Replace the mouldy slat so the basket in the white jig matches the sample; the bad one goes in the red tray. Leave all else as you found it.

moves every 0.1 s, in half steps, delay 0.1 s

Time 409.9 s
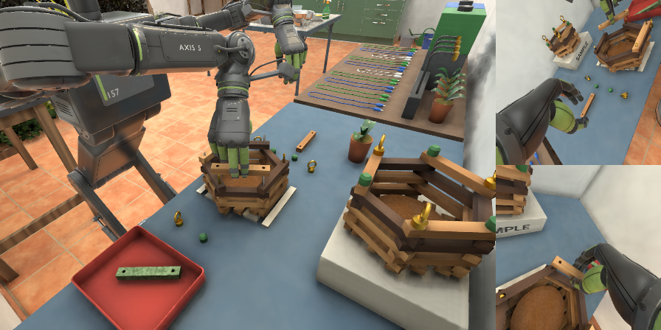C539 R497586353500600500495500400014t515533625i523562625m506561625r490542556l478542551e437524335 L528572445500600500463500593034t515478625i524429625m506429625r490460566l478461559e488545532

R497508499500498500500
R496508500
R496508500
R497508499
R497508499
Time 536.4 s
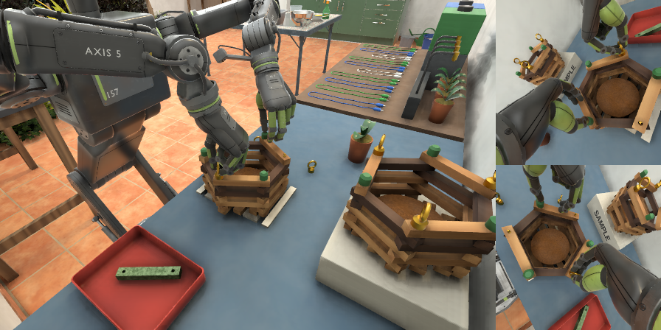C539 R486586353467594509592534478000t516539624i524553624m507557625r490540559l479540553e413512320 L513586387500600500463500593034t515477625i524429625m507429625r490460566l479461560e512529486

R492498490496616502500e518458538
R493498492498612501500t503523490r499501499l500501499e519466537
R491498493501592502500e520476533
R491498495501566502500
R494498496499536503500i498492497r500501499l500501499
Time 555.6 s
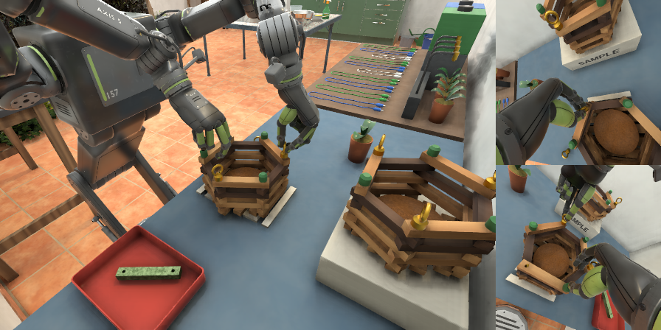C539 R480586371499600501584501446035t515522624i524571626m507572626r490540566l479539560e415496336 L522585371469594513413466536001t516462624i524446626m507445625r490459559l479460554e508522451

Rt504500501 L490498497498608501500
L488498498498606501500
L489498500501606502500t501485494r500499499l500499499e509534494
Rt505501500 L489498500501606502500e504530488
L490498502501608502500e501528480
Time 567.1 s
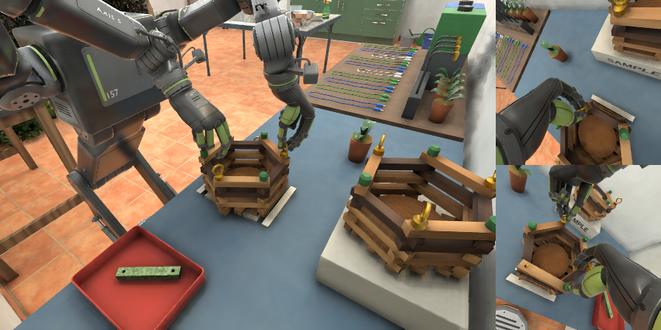C539 R480586371499600501584501446034t515523624i524571626m507572626r490540566l479539560e415496336 L522585372470594485416466459005t515463625i524444625m506441626r490460566l478461559e503517444

Li500505500
Lt500495499i499501499m500502499
Lt501488497i499503498m500505498r500499498l501499499
Lt502482494i498506497m500507497r500500497l501499497
L501500502t502482494i498507497m500507497r500500497
Rt502500501 Lt502484494i498508497m499508497r500500497l501500497
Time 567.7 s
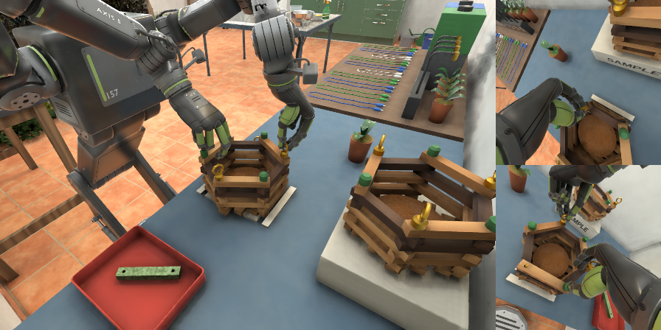C539 R480586371500600501584501446034t515522624i524571626m507572626r490540566l479539560e416496336 L522585372470594485415466459001t515461624i523445625m507443625r490460563l479460557e503517444

Li499507497r500500497
Lr500500497l500500498
L501498502501504502500r500500497l500500498
L500498500501524502500
L501498497498550501500r500499498l500499498
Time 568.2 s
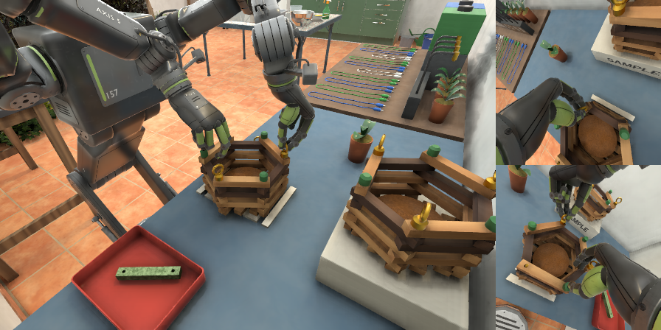C539 R480586371500600501584501446034t515523624i524571626m507572626r490540566l479539560e416496336 L522585372469594487414466462001t515461624i524446625m506443625r490460559l479460554e504517444

L501498497498576501500
L500498496498596501500e516512528
L498498494498606501500m500506497r500499499l500499499
L496498495498606501500
L494498496498606501500e516526519
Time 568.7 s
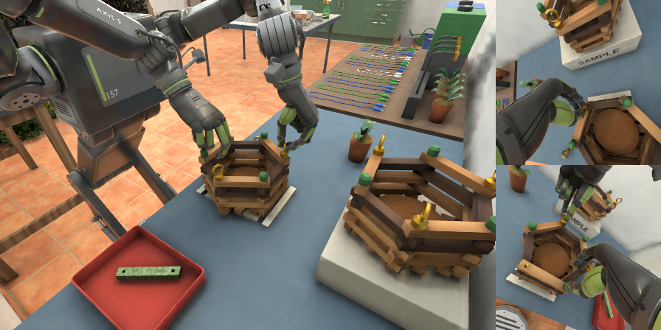C539 R480586371500600501584501446034t515523624i524571626m507572626r490540566l479539560e415496336 L522585372469594514414466537001t516461624i524445625m506444625r490459557l478459552e508522452

L492498497500606500500t500484494r499499499
L492498497500608500500
L490498497498606501500e509534496
L491498499498606501500e504528490
L490498502500606500500e501528482
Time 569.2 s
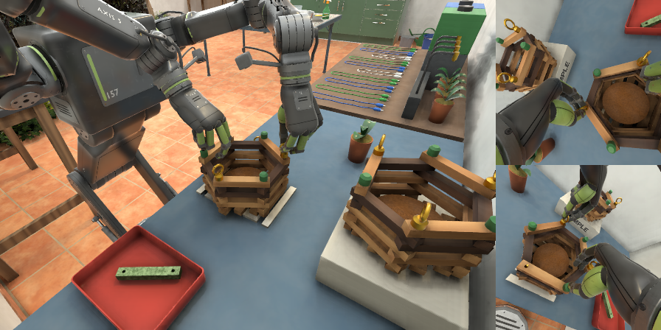C539 R480586371499600501584501446034t515522624i524571626m507572626r490540566l479539560e415496336 L522585372495594533485466593001t515460624i524445625m506444625r490458556l478459551e511530452

L491498504500606500500e499528477
L491498506500608500500e497528467
L493498505500608500500e491518463
L494498507500602500500
L496498506502586499500
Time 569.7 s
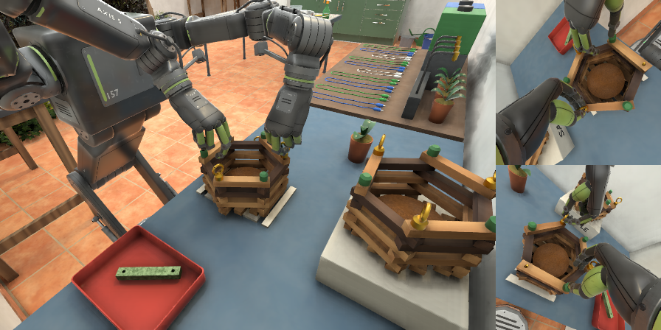C539 R480586371499600501584501446034t515522624i524571626m507572626r490540566l479539560e415496336 L521585372526594522571466562001t515460624i524445625m506444624r490458556l478459551e510536445

L498498505502564499500t501488496i499506498m500505498
L497498503500534500500t500496499i500502500m500502500
Rt502500500 L499498503500512500500t500501500i500499500m500499500
Lt500503500i500497500m500496500
Lt500504500i500495500m500494500
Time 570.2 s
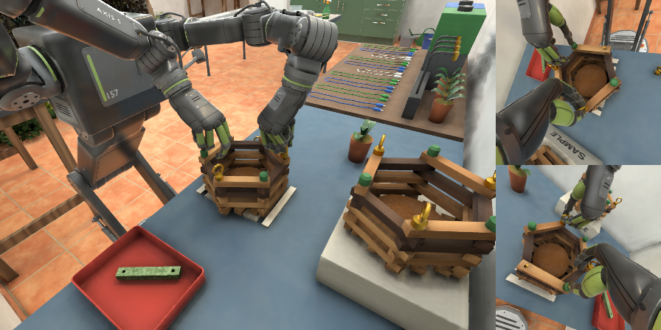C539 R480586371500600501584501446034t515523624i524571626m507572626r490540566l479539560e415496336 L521585372532594510590467529004t514463625i524444625m506443625r490458556l478459551e508537441

Lt501518499i500483499m500484500r500501502l500501502
Lt501522500i500479500m500481501r500502506l501502506
Lt500517500r500500505
Lm500493500r500500503l500500502
Rt502500501 Lr500500502l500500502
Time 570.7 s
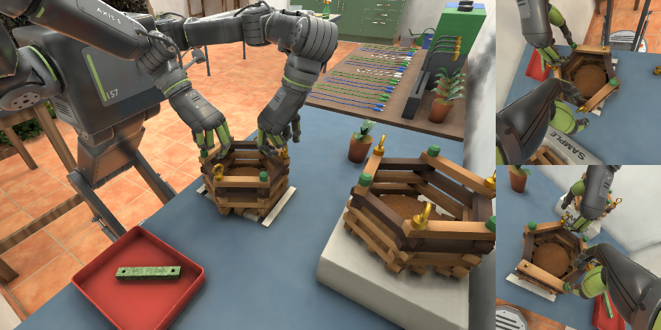C539 R480586371500600501584501446034t515523624i524571626m507572626r490540566l479539560e416496336 L521585372532594511590466529047t515484625i524422625m506422626r490459562l479461557e508537441

Lm500499500r500500502
Lr500500502
L498498501499496498500r500500502l500500502
L499498498500474500500
L501498497500450500500l501500501e505490513
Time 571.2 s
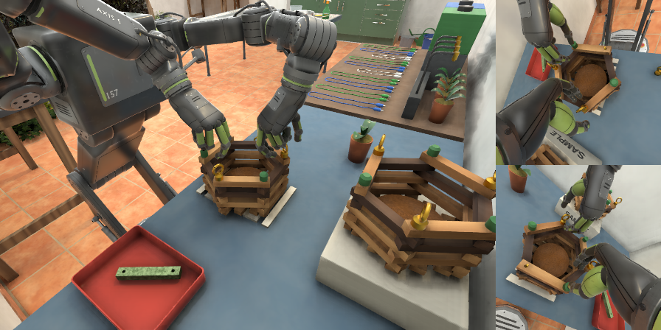C539 R480586371500600501584501446034t515523624i524571626m507572626r490540566l479539560e415496336 L521585372531594513587466537050t515486625i524421625m506421625r490459565l478461559e509537442

L503500497500424500500r500501501
L503498497500404500500
L504500498500396500500e509482533
L506498498500394500500
L506498498500394500500
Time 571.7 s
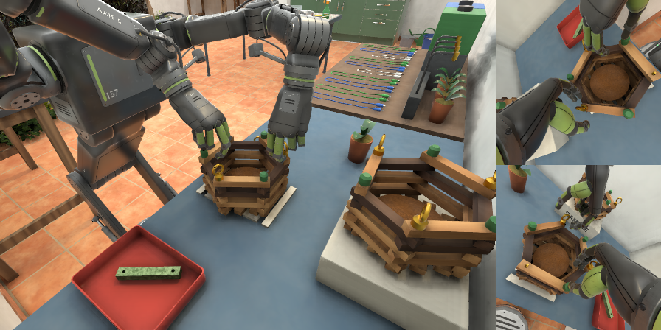C539 R480586371499600501584501446034t515523624i524571626m507572626r490540566l479539560e415496336 L521585372510594533527466590050t515486625i524421625m506421625r490460566l479461560e511533450

L504498500500394500500e499470520
L505500502500394500500
L505498502500394500500
L503498503500394500500e488464496
L503498503500394500500t500495500i500505500m500505500
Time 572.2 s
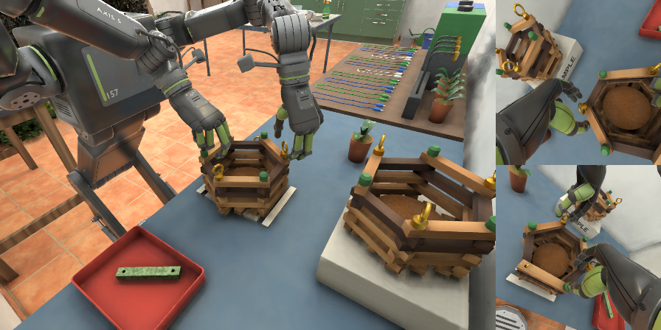C539 R480586371499600501584501446034t515523624i524571626m507572626r490540566l479539560e415496336 L522585372478594526438466571050t515486625i524421625m506421625r490460566l479461560e509524453

L502498506500394500500
L503500507502392499500t500495500i500505500m500505500e484476476
L500500506502392499500t500495500i500505500m500505500e480474471
L500498504500398500500t500496500i500505500m500505500
L500498504500414500500t500495500i500504500m500505500
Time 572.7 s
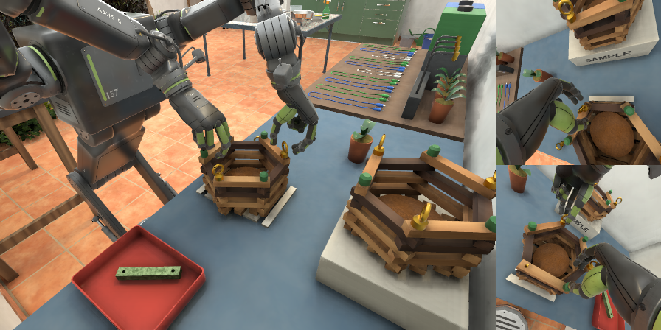C539 R480586371500600501584501446034t515523624i524571626m507572626r490540566l479539560e416496336 L522585372466594495407466486034t515478625i524429625m506429625r490460566l479461560e505518447

L500498504500436500500t500495500i500504500m500505500
L499498503500466500500t500495500i500504500m500505500e492494486
Lt500495500i500504500m500505500
Lt500495500i500505500m500505500
Lt500495500i500505500m500505500
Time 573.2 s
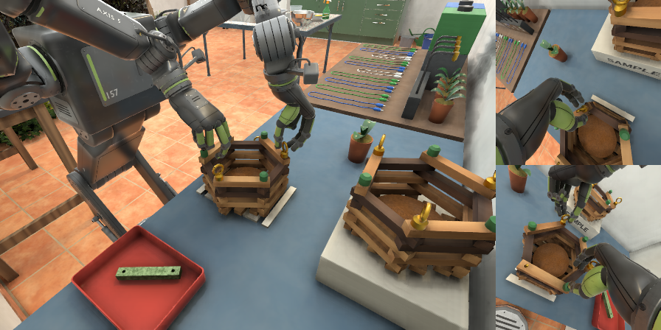C539 R480586371500600501584501446034t515523624i524571626m507572626r490540566l479539560e416496336 L522585372470594485415466459020t515471625i524435625m506437626r490460566l479461560e504517444

Lt500495500i500505500m500506500
Lt500495500i500505500m500506500
Lt500495500i500505500m500506500
Lt500494500i500505500m500501500
Lt500494500i500505500m500500499
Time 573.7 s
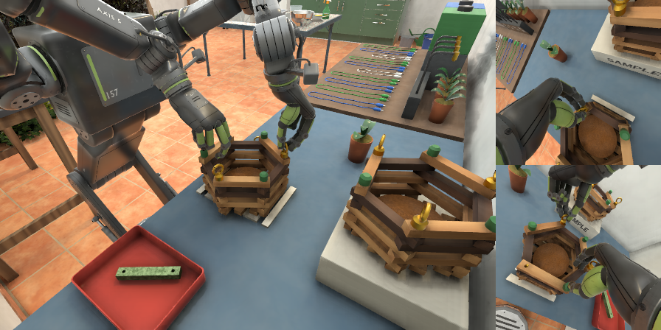C539 R480586371500600501584501446034t515523624i524571626m507572626r490540566l479539560e416496336 L522585372470594485415466459006t515464625i524443625m507443626r490460566l479461560e504517444

Lt500499499i500505500
L498498501500498500500t500496499i500501500m500503499
Lt501490497i499503499m499507498r500500499l500500499
Rt502499501 Lt502483494i498506497m499509496r500500497l500500497
L500498500500504500500t502480492i498508496m499510495
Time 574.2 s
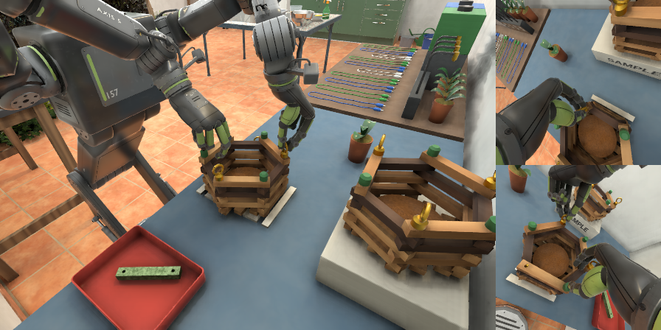C539 R480586371500600501584501446034t515523624i524571626m507572626r490540566l479539560e416496336 L522585372470594485416466458002t515462625i524446625m506444626r490460565l479461558e503517444

L500498500500526500500t502481493r500500497l501500497
Rt502499500 L501498497500550500500r500500497
L500498496500576500500l501499498
L500498496499596503500r500500497l500500498e516512528
L498498494499606503500
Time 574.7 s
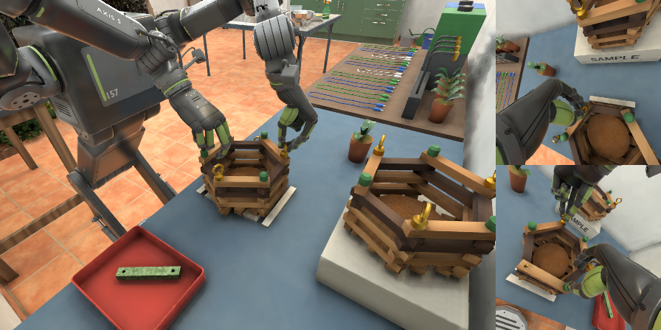C539 R480586371500600501584501446034t515522624i524571626m507572626r490540566l479539560e416496336 L522585372466594504406466509001t515461625i524446625m506445625r490460560l479460555e506519449

L496498495498608501500t501482493m499508497r500499497l500500498
L494498496498606501500e515526520
L494498496498606501500
Rt502500501 L492498497500606500500i498509497m500508496r500499499l500499498
L491498499500606500500e509532496
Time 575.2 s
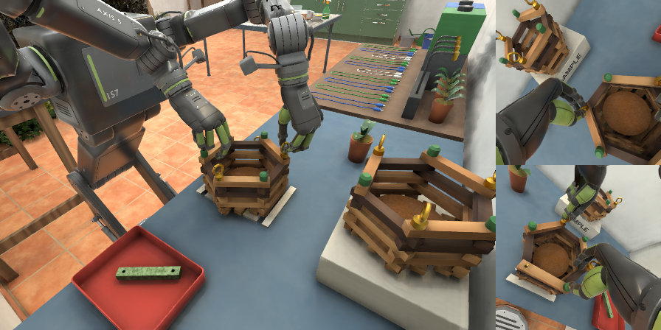C539 R480586371500600501584501446034t515522624i524571626m507572626r490540566l479539560e415496336 L522585371485594531458466584001t516461624i524445625m506445626r490459557l479460552e510527453

L491498499500606500500e504528490
L492498501500606500500r500499499l500499499e503530480
L493498503501608502500e497528477
L493498505501608502500e495524465
L493498505500606500500e491518463
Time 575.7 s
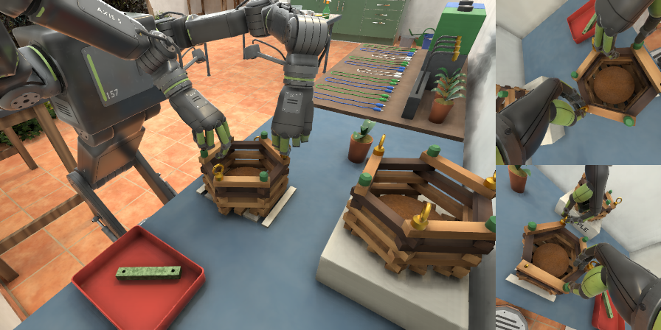C539 R480586371500600501584501446034t515522624i524571626m507572626r490540566l479539560e416496336 L521585371518594529549466580001t516461624i524445625m506445625r490458556l478458550e510534448

L494498507500604500500
L496498506500588500500
L498498505499564498500t500487495i498507497m500506497r500499500
L500498504501534497500t500495498i499502499m500502499
Lt500501500i500499500m500499500r500501500
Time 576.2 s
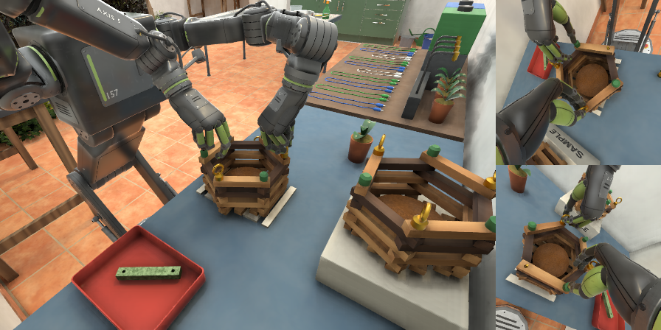C539 R480586371500600501584501446034t515523624i524571626m507572626r490540566l479539560e416496336 L521585372532594510589466530002t515462624i523445625m507445625r490457556l478458550e509537441

Lt500503500i501497500m500496500r500501500
L501498502500500500500t500505500i500495500m500495500
Lt500517500i501483500m500484500r500501504l501502502
Lt500522500i499475499m500479500l501502505
Lt500517500i500483500r500501507l500501504
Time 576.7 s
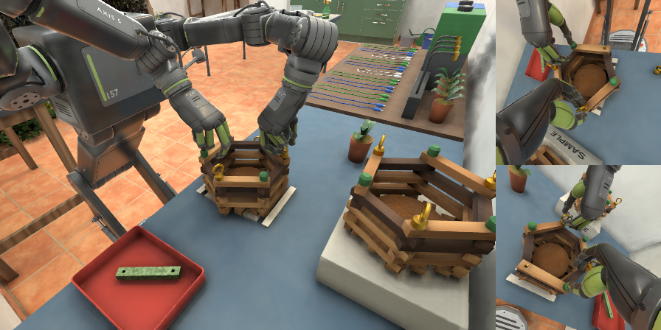C539 R480586371500600501584501446034t515523624i524571626m507572626r490540566l479539560e416496336 L521585372532594511589466529035t515478625i524428625m507428625r491459559l479460553e508537441

Ll499499504
Lt500502500r500500504l500501504
Li500501500l501501504
Lr500500502
L498498501500496500500
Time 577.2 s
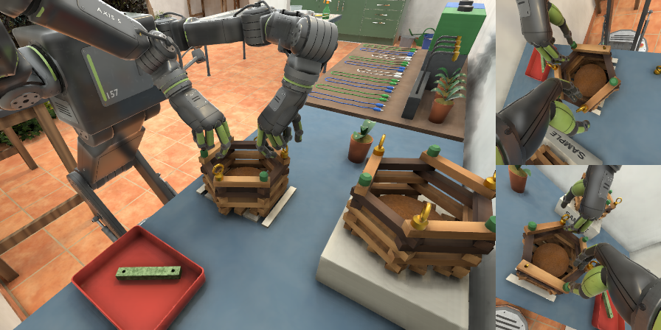C539 R480586371500600501584501446034t515523624i524571626m507572626r490540566l479539560e416496336 L521585372532594511589466529050t515486625i524421625m507420625r491459565l479461559e508537441

L499498498500476500500
L501498497500450500500e505490517
L501498497500422500500
L503498497500404500500
L504500498500396500500e510484530
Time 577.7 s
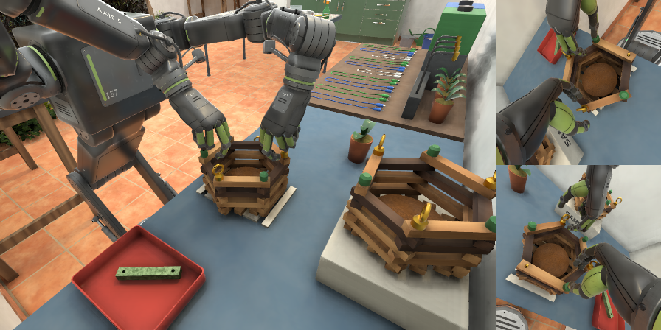C539 R480586371500600501584501446034t515523624i524571626m507572626r490540566l479539560e416496336 L521585372522594526560466572050t515486625i524421625m507420625r491459566l479461559e510535446

L506498498500394500500
L504498498500394500500
L504500500500394500500e499470520
L504498500500394500500
L505498502500394500500e491462504
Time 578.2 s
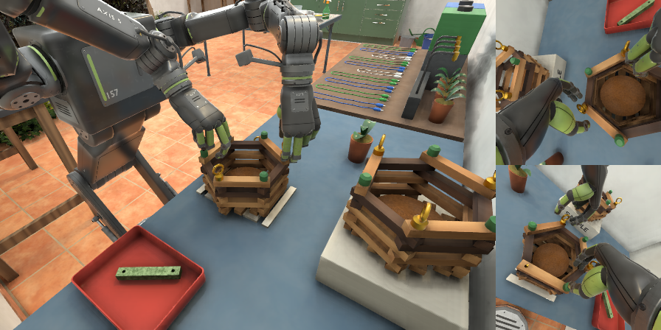C539 R480586371500600501584501446034t515523624i524571626m507572626r490540566l479539560e416496336 L522585372489594533471466589050t515486625i524421625m507420625r491459566l479461559e510528453

L505498502500394500500
L504498505500394500500t500495500i500505500m500505500
L502498506502392499500e484472483
L502498506502394499500t500495500i500505500m500505500
L500498506500394500500t500495500i500505500m500505500e482476471
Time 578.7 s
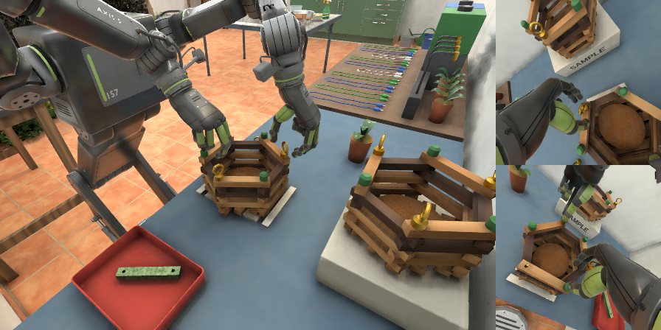C539 R480586371500600501584501446034t515523624i524571626m507572626r490540566l479539560e416496336 L522585372467594508409466523040t515481625i524426625m507425625r491459566l479461559e507520450

L500500506500396500500t500496500i500505500m500505500
L500498504502414499500t500495500i500505500m500505500
L497498503502438499500t500495500i500505500m500505500
L499498503500466500500t500495500i500505500m500505500
Lt500495500i500506500m500505500
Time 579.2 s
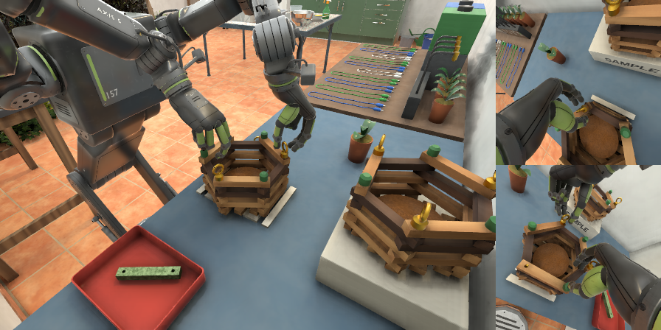C539 R480586371500600501584501446034t515523624i524571626m507572626r490540566l479539560e416496336 L522585372470594485415466459025t515474625i524434626m507433625r491459566l479461559e504517444

L501500502500498500500t500494500i500506500m500505500
Lt500495500i500506500m500505500
L498498501t499494500i500506500m500505500
Lt499494500i500506500m500505500
Lt500494500i500506500m500505500
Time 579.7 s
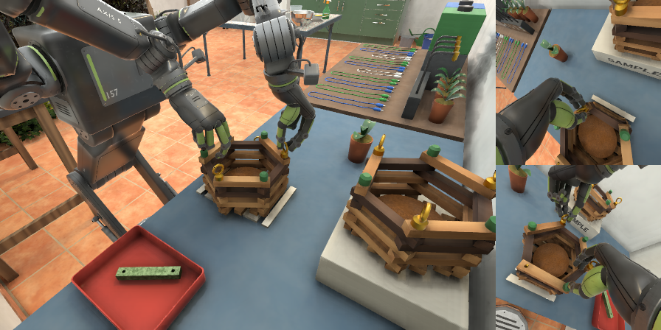C539 R480586371500600501584501446034t515523624i524571626m507572626r490540566l479539560e416496336 L522585372470594485416466458008t515465625i524443626m507441625r491459566l479461559e504517444

Rt501499500 Lt500494500i500506500m500505500
Lt500498499m500501499
Lt501492497i499504498m499503498r499500499
Lt502485494i498506496m499506496r499500497l500500498
Lt502480493i497508496m499508497
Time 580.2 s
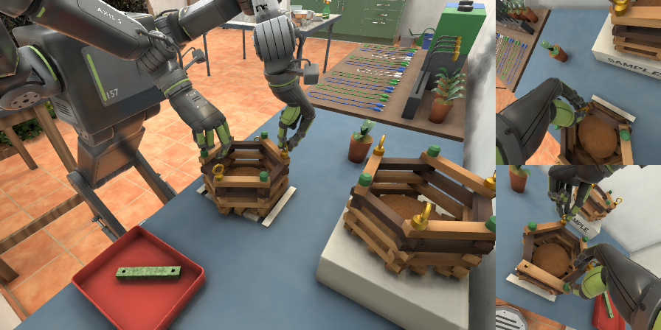C539 R480586371500600501584501446034t515522624i524571626m507572626r490540566l479539560e416496336 L522585372470594485416466458002t515463624i524447625m506444625r490459565l479461559e504517444

L500498500500504500500t502482493r500500497l501500497e497496499
L500498500500524500500r500500497e500496506
Rt502500501 L501498497498550501500l501499498
L500498496499578503500m500506497r500500497l500500498
L500498494499596503500e515512526
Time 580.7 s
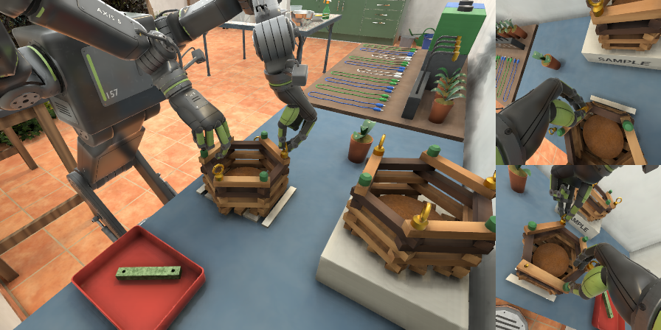C539 R480586371500600501584501446034t515523624i524571626m507572626r490540566l479539560e416496336 L522585372466594497406466491001t515462624i523446625m506445625r490460561l479460555e505518447

L497498493498604501500r500499497l500500498
L495498493498606501500
L493498494498606501500e516528519
L492498497500606500500t501483494r500499498l500499498e512526513
L492498497500606500500
